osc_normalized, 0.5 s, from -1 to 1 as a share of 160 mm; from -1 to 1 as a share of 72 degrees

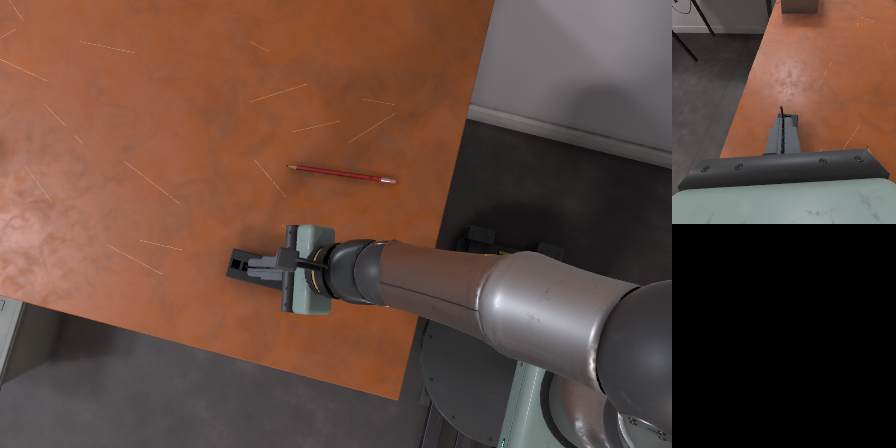R 546 -52 108, 74 15 -66, 20 -98 1, 2. Camera 428 -53 957, 4 -10 -99, -97 -26 -1

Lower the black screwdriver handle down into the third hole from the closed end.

[-0.004, 0.002, -0.055, 0.005, -0.002, -0.005, 1.00]
